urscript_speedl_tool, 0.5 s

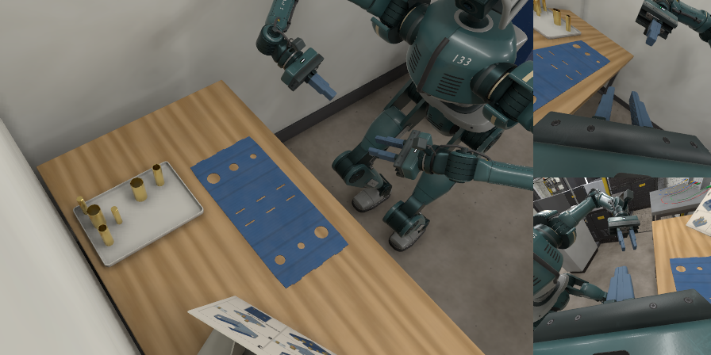R 198 867 875, 75 32 -57, -61 3 -79, 0. L 316 924 755, -75 36 55, 51 -21 83, 28. Base. Camera 1099, 3 82 58, 100 -4 0

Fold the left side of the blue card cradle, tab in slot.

speedl(in_tool([-0.059, 0.122, 0.013, -0.47, 0.72, 1.05]), a=5) # right
rq_move(255) # right
speedl(in_tool([-0.008, -0.038, 0.038, 0.17, 0.63, -1.60]), a=5) # left
rq_move(191) # left
set_base([0.000, 0.000, 0.000])
